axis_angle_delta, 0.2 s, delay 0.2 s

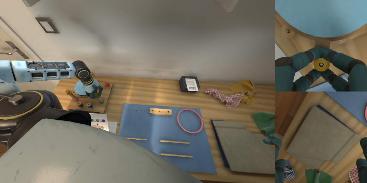R 378 -439 283, 0 0 -100, 50 87 0, 112, tips 19 -66 131, 19 66 131, -19 66 131, -19 -66 131. L 291 433 140, 0 0 -100, 100 -9 0, 0, tips 19 3 129, 19 -5 130, -19 -6 130, -19 6 130. Base. Head 29 57. Camera 113 34 716, 47 26 -84, 48 -88 0

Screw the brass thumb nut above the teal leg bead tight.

right position: 0.0 0.0 0.0; index: 0.0 0.0 0.0; ring: 0.0 0.0 0.0
left position: 0.0 -0.1 0.1; rotation: 0.07 -0.36 0.93 0.1; gripper: 2.0; thumb: 0.0 1.6 0.2; index: 0.0 -1.2 0.2; middle: 0.0 -1.0 0.1; ring: 0.0 1.0 0.1
base: 0.0 0.0 0.0
head: 0.0 -0.1
